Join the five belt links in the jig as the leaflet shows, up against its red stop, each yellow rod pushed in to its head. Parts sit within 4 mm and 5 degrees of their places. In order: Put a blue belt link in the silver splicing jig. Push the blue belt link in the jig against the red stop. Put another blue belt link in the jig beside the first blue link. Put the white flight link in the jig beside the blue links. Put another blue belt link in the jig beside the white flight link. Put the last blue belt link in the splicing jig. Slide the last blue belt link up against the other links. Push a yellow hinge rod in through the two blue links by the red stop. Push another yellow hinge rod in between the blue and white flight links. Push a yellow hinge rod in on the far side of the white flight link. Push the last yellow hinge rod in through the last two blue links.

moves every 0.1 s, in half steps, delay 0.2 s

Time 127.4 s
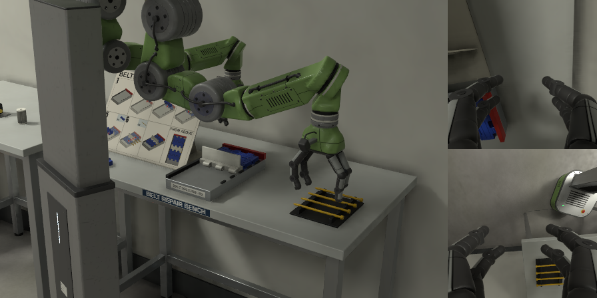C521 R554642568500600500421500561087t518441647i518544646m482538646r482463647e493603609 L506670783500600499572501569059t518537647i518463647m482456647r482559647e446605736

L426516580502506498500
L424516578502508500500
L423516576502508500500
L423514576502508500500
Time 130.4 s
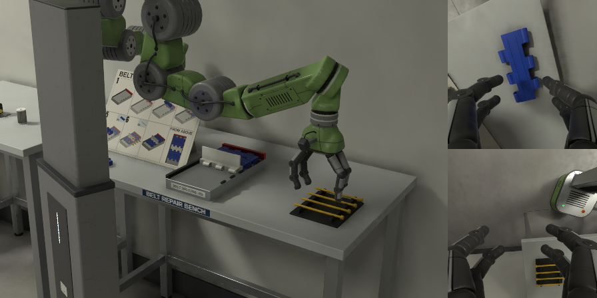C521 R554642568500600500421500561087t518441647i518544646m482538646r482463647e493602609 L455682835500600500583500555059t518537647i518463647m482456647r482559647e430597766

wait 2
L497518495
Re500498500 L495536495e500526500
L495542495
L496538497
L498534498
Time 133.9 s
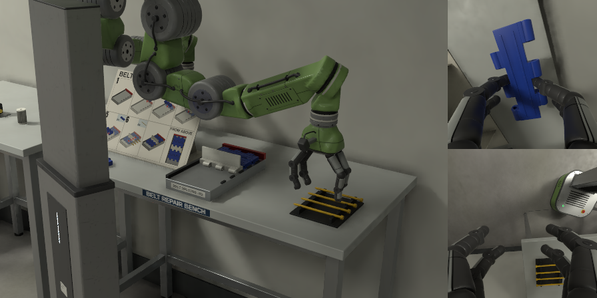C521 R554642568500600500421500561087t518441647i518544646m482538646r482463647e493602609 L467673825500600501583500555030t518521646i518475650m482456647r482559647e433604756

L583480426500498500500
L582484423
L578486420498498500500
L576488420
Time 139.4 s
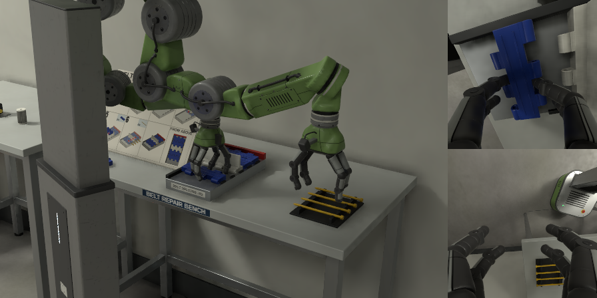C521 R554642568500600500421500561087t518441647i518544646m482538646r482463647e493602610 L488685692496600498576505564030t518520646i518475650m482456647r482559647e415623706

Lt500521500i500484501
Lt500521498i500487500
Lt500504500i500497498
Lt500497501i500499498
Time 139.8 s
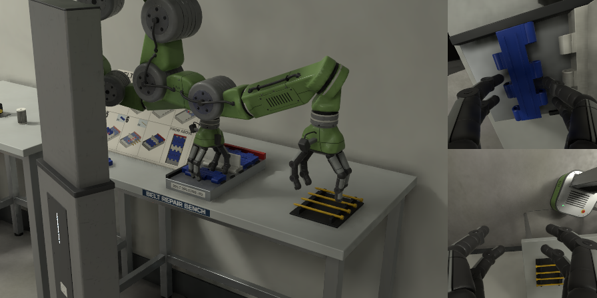C521 R554642568500600500421500561087t518441647i518544646m482538646r482463647e493602609 L488686692496600498576505564063t518540646i518461651m482454647r482559647e415623707

Lt500492502i500500498
Lt500495501i500501498
Li500502498
hold
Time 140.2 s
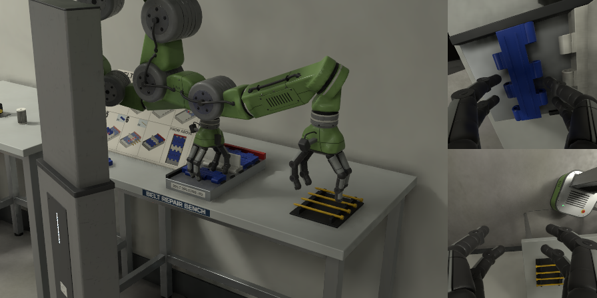C521 R554642568500600500421500561087t518441647i518544646m482538646r482463647e493602609 L488686692496600498576505564065t518540647i518459649m482454647r482559647e415623707

hold
L496496501503500495500
L496494499509502488500
L495494497517502479500
L493492496522502474500
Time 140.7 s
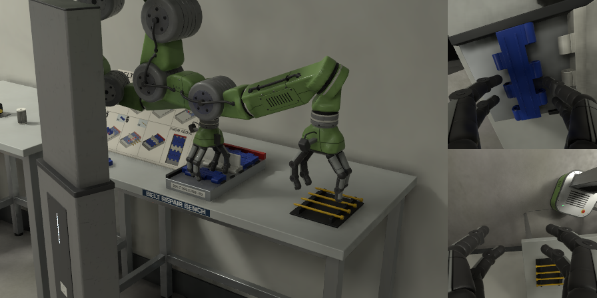C521 R554642568500600500421500561087t518441647i518544646m482538646r482463647e493602609 L488685692497600499577503564061t518538647i518461647m482454647r482559647e414623707

L493490496522502472500
L495490497522502472500
L495492497522502472500
L495492497520502472500
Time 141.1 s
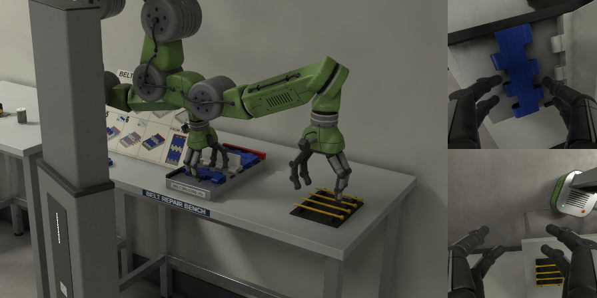C521 R554642568500600500421500561087t518441647i518544646m482538646r482463647e493602609 L488684692514598512576481562061t518538647i518461647m482454647r482559647e406624709

L494492499522502472500
L498492500522502472500
L501494506517502479500
L506496518509502486500
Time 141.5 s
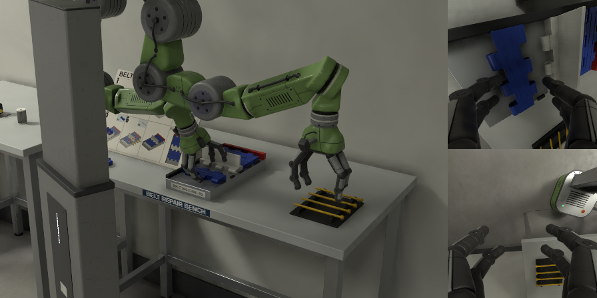C521 R554642568500600500421500561087t518441647i518544646m482538646r482463647e493602609 L487681692536589529570454555061t518538647i518461647m482454647r482559647e400625713

L514498530
L519498537
L515500534
L511500527
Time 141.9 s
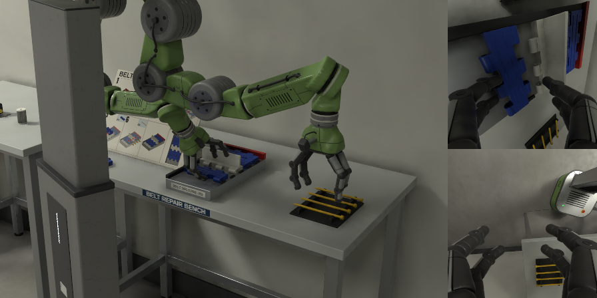C521 R554642568500600500421500561087t518441647i518544646m482538646r482463647e493602609 L490681696544583534566445551061t518538647i518461647m482454647r482559647e397626715

L510500521502500498500
L508500518
L504500511
hold
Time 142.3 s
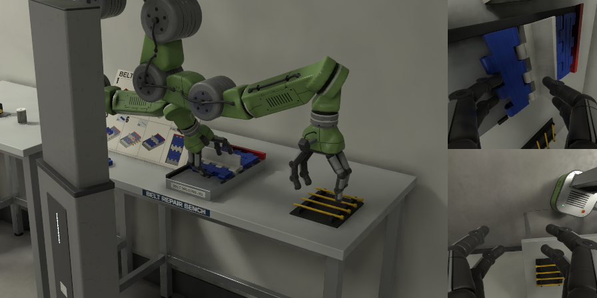C521 R554642568500600500421500561087t518441647i518544646m482538646r482463647e493602609 L493681701544583534566444551061t518538647i518461647m482454647r482559647e396626714

hold
L496486497500500502500
L493474492499502504500
L495470495496506509500
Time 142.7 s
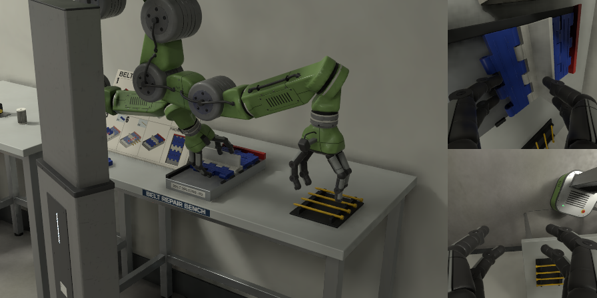C521 R554642568500600500421500561087t518441647i518544646m482538646r482463647e493602609 L494681702544583535566444551061t518538647i518461647m482454647r482559647e396626714

L498474500495510515500
L502472502493514523500
L502470502490518527500
L504468503488518528500
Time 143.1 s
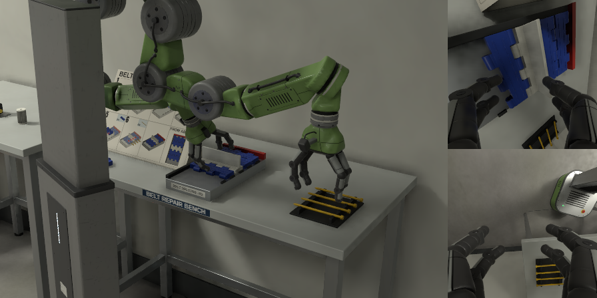C521 R554642568500600500421500561087t518441647i518544646m482538646r482463647e493602609 L493675701538587530573451548061t518538647i518461647m482454647r482559647e398624713

L504466503488518528500
L504468503488520526500
L502470502489520524500
L502472502487518522500
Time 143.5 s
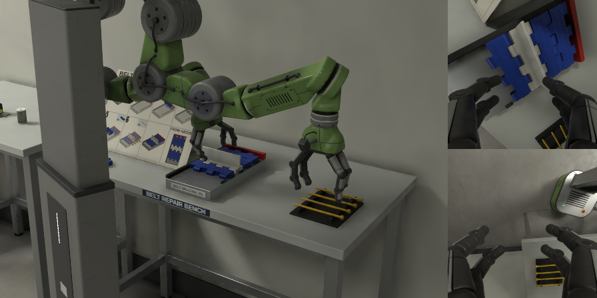C521 R554642568500600500421500561087t518441647i518544646m482538646r482463647e493602609 L494669701525595519585469542061t518538647i518461647m482454647r482559647e404621709

L502472502488516520500
L500476502488514516500
L500478500491514514500
L500482502491512514500
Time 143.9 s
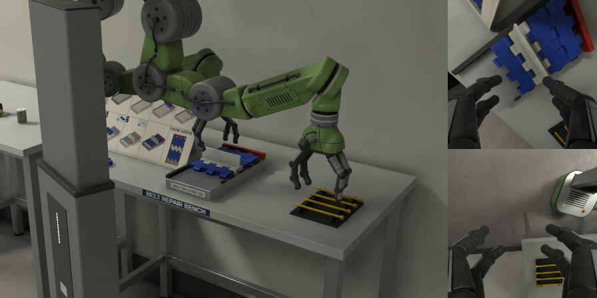C521 R554642568500600500421500561087t518441647i518544646m482538646r482463647e493602609 L494663701510599507595489530061t518538647i518461647m482454647r482559647e412616707

L502484502491510512500
L500490502
hold
L498498500500500500500
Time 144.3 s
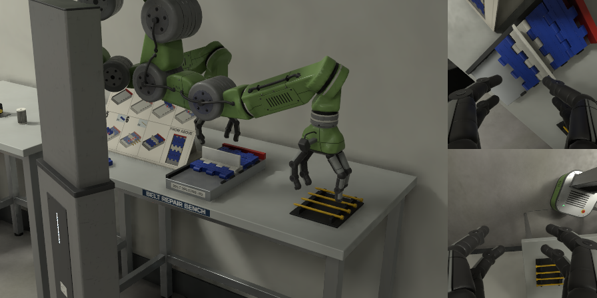C521 R554642568500600500421500561087t518441647i518544646m482538646r482463647e493602609 L494659701500600500597500523061t518538647i518461647m482454647r482559647e418612707

hold
hold
L496500501 B499499500
B496492506
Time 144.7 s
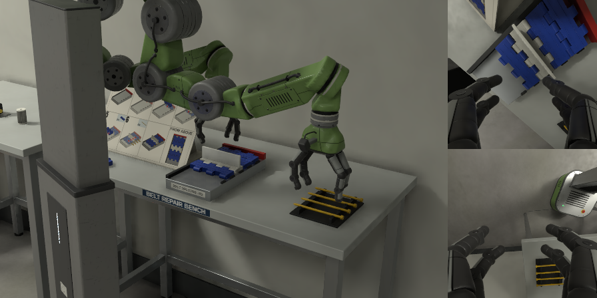C521 R554642568500600500421500561087t518441647i518544646m482538646r482463647e493602609 L494659700500600500597500523061t518538647i518461647m482454647r482559647e419611707

B491480517
L499498496 B486467530
B482458538
B481453541
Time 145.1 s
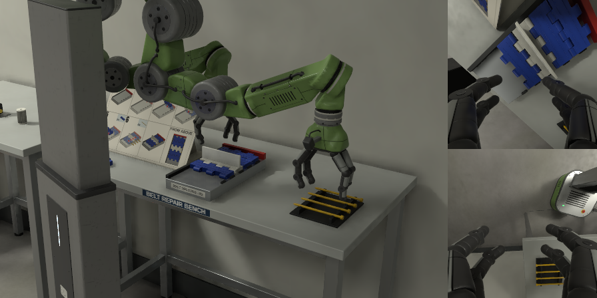C521 R557641568500600499419500558087t518441647i518544646m482538646r482463647e495602607 L493659699500600499597500526061t518538647i518461647m482454647r482559647e418611703

B481454539
B484461533
B488473524
B495487512
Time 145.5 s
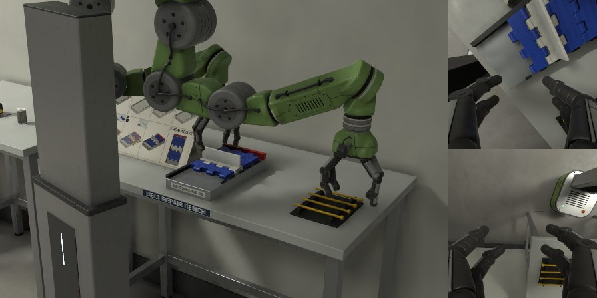C521 R572642561500600501413499549087t518441647i518544646m482538646r482463647e505602596 L494659684500600501593500537061t518538647i518461647m482454647r482559647e418611682

hold
hold
hold
hold
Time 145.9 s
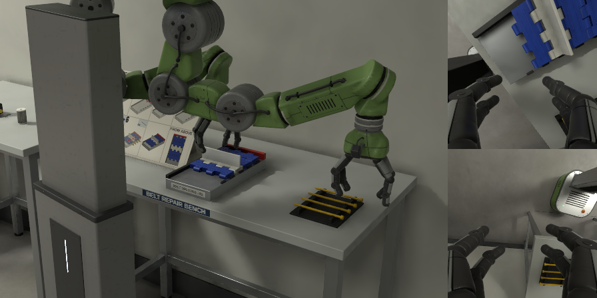C521 R576641562500600500411500546087t518441647i518544646m482538646r482463647e508602593 L494659682500600500592500540061t518538647i518461647m482454647r482559647e418611674

hold
hold
hold
hold
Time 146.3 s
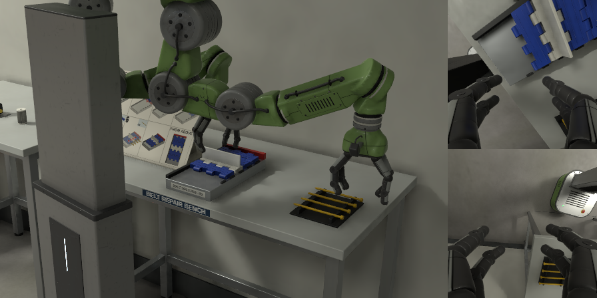C521 R576642563500600500411500546087t518441647i518544646m482538646r482463647e509602592 L494659682500600500592500540061t518538647i518461647m482454647r482559647e419611675

hold
hold
B499499503
B494494513
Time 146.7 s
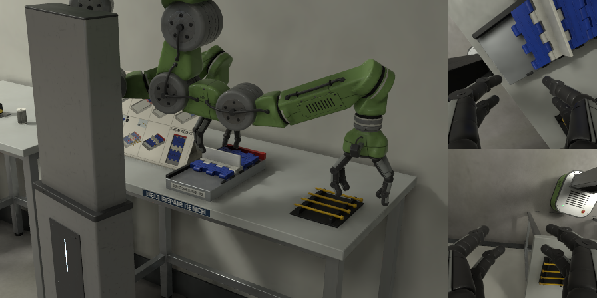C521 R576642563500600500411500546087t518441647i518544646m482538646r482463647e509602592 L494659682500600500592500540061t518538647i518461647m482454647r482559647e419611675

B485487528
B477480545
B472475558
B468471566
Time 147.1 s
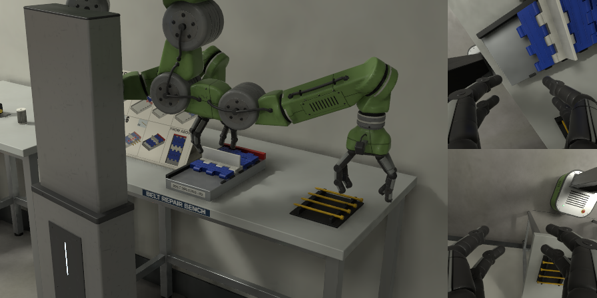C521 R580642567500600499409500541087t518441647i518544646m482538646r482463647e510602592 L491659681500600500589500545061t518538647i518461647m482454647r482559647e417611670

B466469569
B468470567
B472474560
B477479548
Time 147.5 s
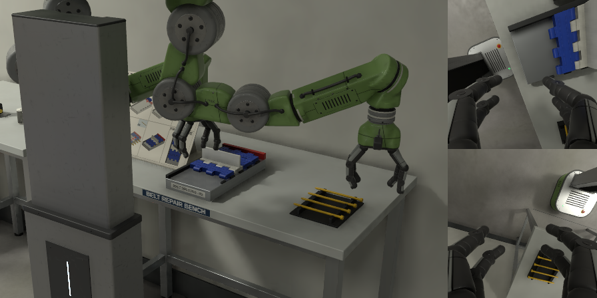C521 R588641576500600500403500523087t518441647i518544646m482538646r482463647e515602589 L478659672500600500579500561061t518538647i518461647m482454647r482559647e408611649

B484485534
B492493516
hold
hold
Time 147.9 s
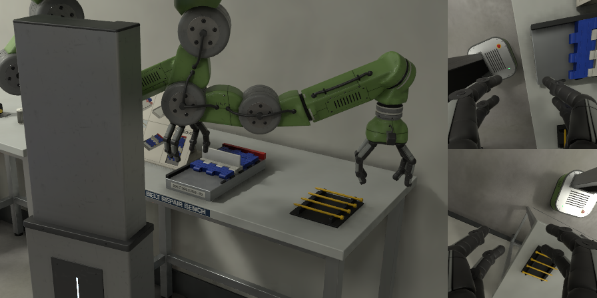C521 R593642584500600500401500510087t518441647i518544646m482538646r482463647e519602588 L473659666500600501571500571061t518538647i518461647m482454647r482559647e405611632

hold
hold
hold
hold
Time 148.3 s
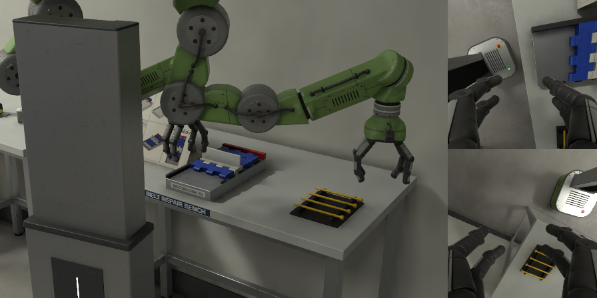C521 R592641586500600500400500510087t518441647i518544646m482538646r482463647e519602588 L472659667500600500571500571061t518538647i518461647m482454647r482559647e405611632

hold
hold
hold
hold
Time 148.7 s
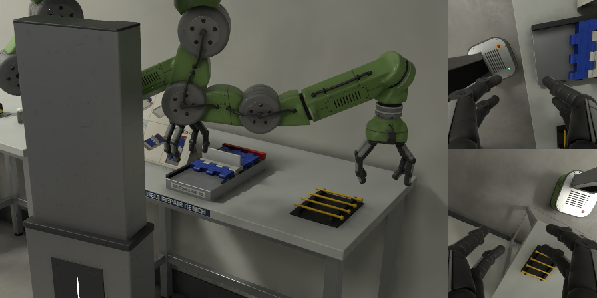C521 R593642585500600500401500510087t518441647i518544646m482538646r482463647e519602588 L473659666500600500571500571061t518538647i518461647m482454647r482559647e405611632

L475506519e492510498
L453512539
L440518561
L439520577
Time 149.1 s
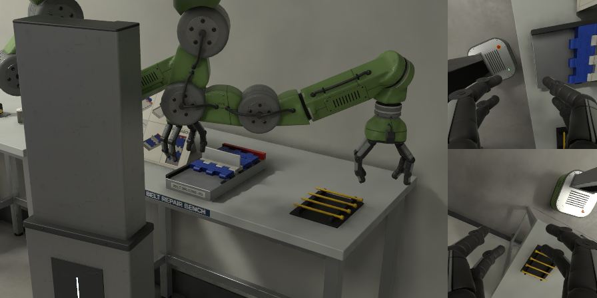C521 R593642585500600500401500510087t518441647i518544646m482538646r482463647e519602588 L469660669500600500571500571061t518538647i518461647m482454647r482559647e404612631

L434524582
L432524582502502500500
L428522579502504500500
L425522576502506500500
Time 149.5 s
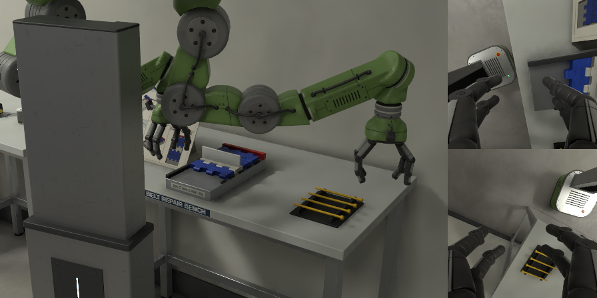C521 R593642585500600500401500510087t518441647i518544646m482538646r482463647e519602588 L457664685501600499571500571061t518538647i518461647m482454647r482559647e402613632

L421520573502506500500
L418520571502504502500
L416520568502504502500
L418520569502506500500
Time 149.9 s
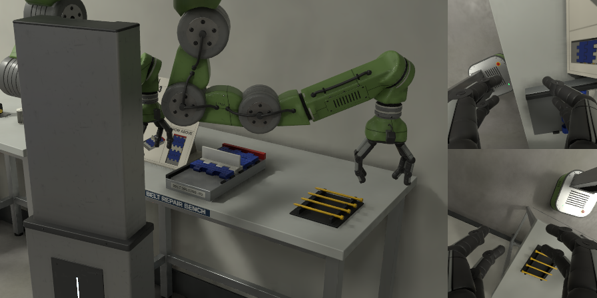C521 R593642585500600500401500510087t518441647i518544646m482538646r482463647e520602588 L441669701501600499573500568061t518538647i518461647m482454647r482559647e402614635

L418518569502506500500
L416520568
L414520568502504502500
L415520566502506500500
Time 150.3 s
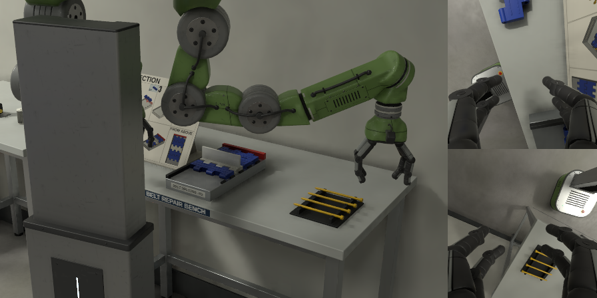C521 R593642585500600500401500510087t518441647i518544646m482538646r482463647e520602588 L424673716501600499576500565061t518538647i518461647m482454647r482559647e401615642

L415518566502506500500
L415518564
L420518559502504502500
L430518551
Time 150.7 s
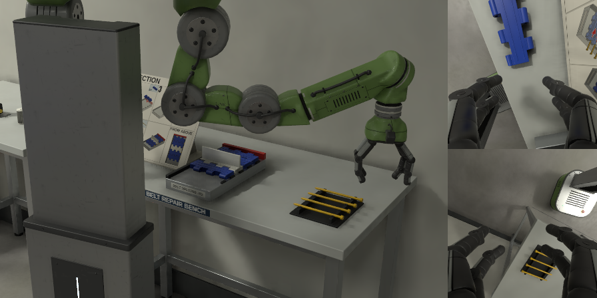C521 R593642585500600500401500510087t518441647i518544646m482538646r482463647e520602588 L407678730501600499578500563061t518538647i518461647m482454647r482559647e399615653

L446514542502504500500
L459510530
L478506516502502500500
hold
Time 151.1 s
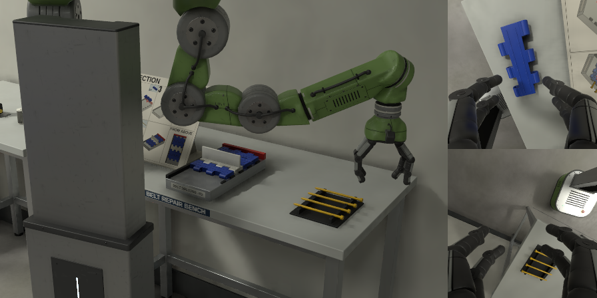C521 R593642585500600500401500510087t518441647i518544646m482538646r482463647e520602588 L393682741501600499579500561061t518538647i518461647m482454647r482559647e396614663

hold
L498498498
L498502498
L499518496502500500500
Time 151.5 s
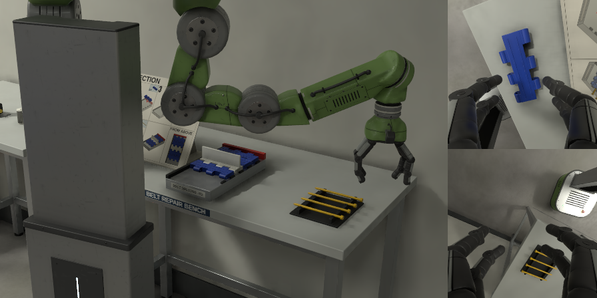C521 R593642585500600500401500510087t518441647i518544646m482538646r482463647e519602588 L392682742500600499580500560061t518538647i518461647m482454647r482559647e395613666

L499534494
L499542494
L499538496502500500500
L498536498
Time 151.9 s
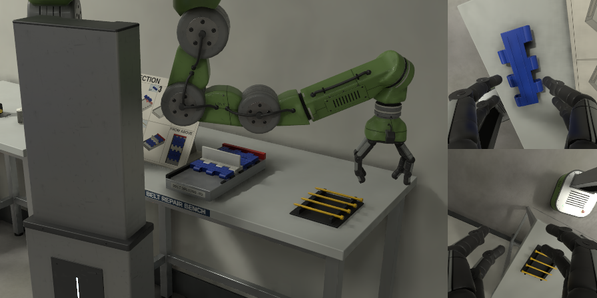C521 R593642585500600500401500510087t518441647i518544646m482538646r482463647e519602588 L392687741500600500580500560061t518538647i518461647m482454647r482559647e395615665

L498530498
L500516500
L498506498
hold
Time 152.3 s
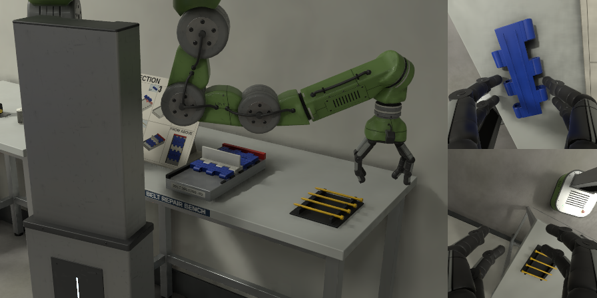C521 R593642585500600500401500510087t518441647i518544646m482538646r482463647e519602588 L392694741500600500580500560061t518538647i518461647m482454647r482559647e395618665

hold
Lt500490500i500510500
Lt500485500i500511502
Li500511501
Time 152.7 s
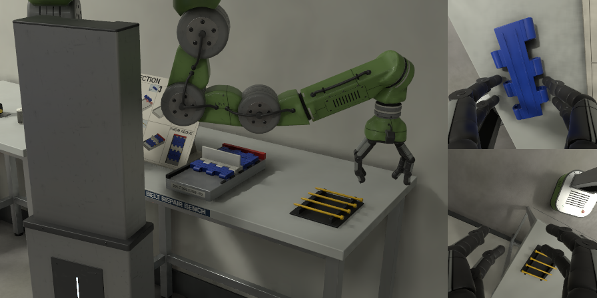C521 R593642585500600500401500510087t518441647i518544646m482538646r482463647e519602588 L392695741500600501580500560061t518538647i518461647m482454647r482559647e395618665

Li500511501
Lt500496499i500513499
Li500513499
Li500514498
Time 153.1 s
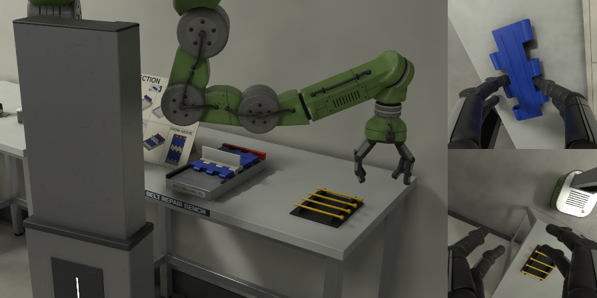C521 R593642585500600500401500510087t518441647i518544646m482538646r482463647e519602588 L392695741500600501580500560034t518524647i518474649m482454647r482559647e395618665

Lt501496499i500516497
Lt501493499i500515496
Lt501490498
Lt500487497
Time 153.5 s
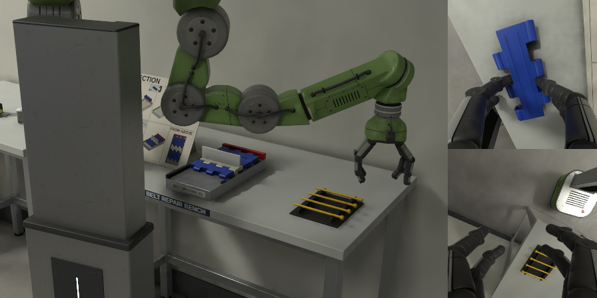C521 R593642585500600500401500510087t518441647i518544646m482538646r482463647e519602588 L392695741500600501580500560031t519526647i518480649m482454647r482559647e395618665

Lt500484495
L498496498
L501478496
L508462491
L532464476
L560478456
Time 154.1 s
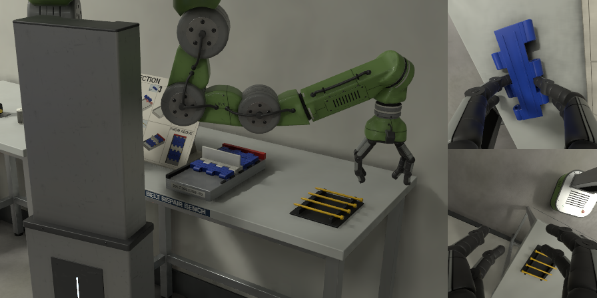C521 R593642585500600500401500510087t518441647i518544646m482538646r482463647e519602588 L392693741500600501580500560030t519523647i518477650m482454647r482559647e395618664

L579482443e523502450
L589482437e521500447
L591484435e519498449
L591484435498498500500
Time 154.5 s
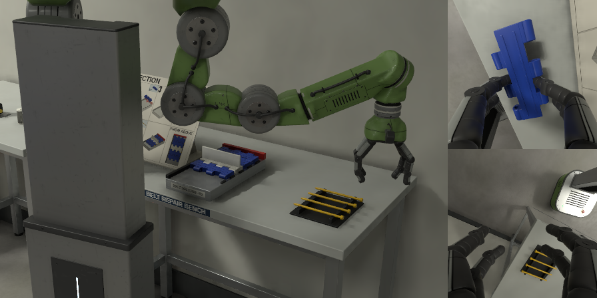C521 R593642585500600500401500510087t518441647i518544646m482538646r482463647e519602588 L401688735500600501580500560030t519522647i518477650m482454647r482559647e398618655

L591480437
L591478437
L591478437498498498500
L592474440
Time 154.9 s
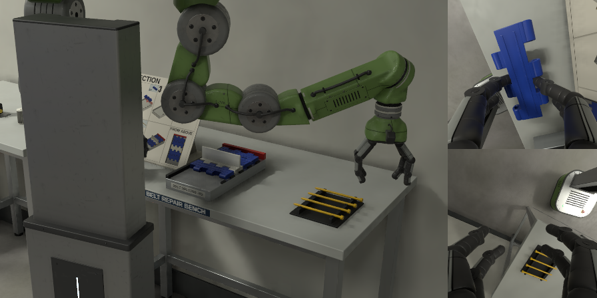C521 R593642585500600500401500510087t518441647i518544646m482538646r482463647e519602588 L423683719499600501579500561030t519522647i518477650m482454647r482559647e402618645

L592474442
L594472442498498500500
L594474442
L596476443498498498500
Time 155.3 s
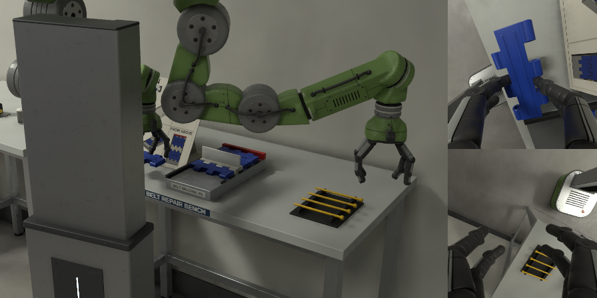C521 R593642585500600500401500510087t518441647i518544646m482538646r482463647e519602588 L442678707499600501579500562030t519522647i518477650m482454647r482559647e404617639

L594484442
L594494440
L589512439
L579526443500500498500
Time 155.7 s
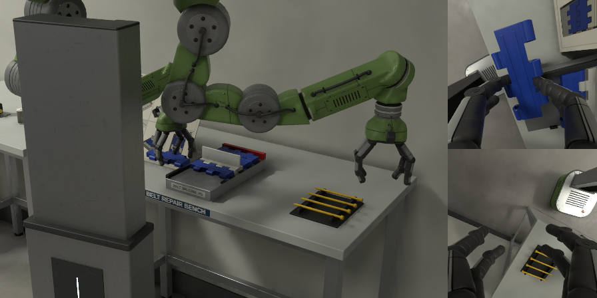C521 R593642585500600500401500510087t518441647i518544646m482538646r482463647e519602588 L462674694499600501578500563030t519522647i518477650m482454647r482559647e409617639

L560534456
L542532468
L520520484
L504508493
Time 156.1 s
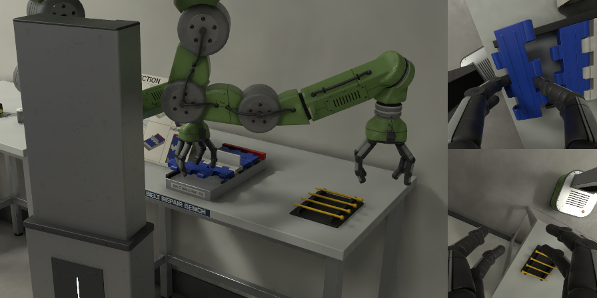C521 R593642585500600500401500510087t518441647i518544646m482538646r482463647e519602588 L479679683499600501578501563030t519522647i518477650m482454647r482559647e415619640

hold
hold
L498500502498500502500
L498504502495500503500
